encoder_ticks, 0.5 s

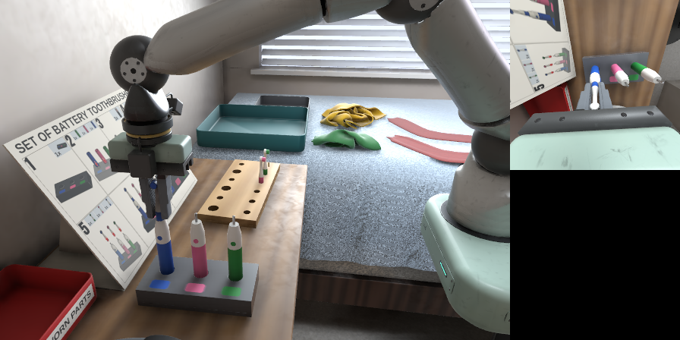R joints -34 42 -23 73 16 68 99, 622 220 157, 1 0 -100, -100 -3 -1, 13. Torso joints 469. Base. Camera 386 698 467, 15 -89 -43, -99 -16 -1
1663,2527,1792,2873,2230,2822,3177,13,469,0,0,2048

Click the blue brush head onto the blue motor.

1663,2525,1792,2866,2229,2833,3178,0,469,0,0,2048
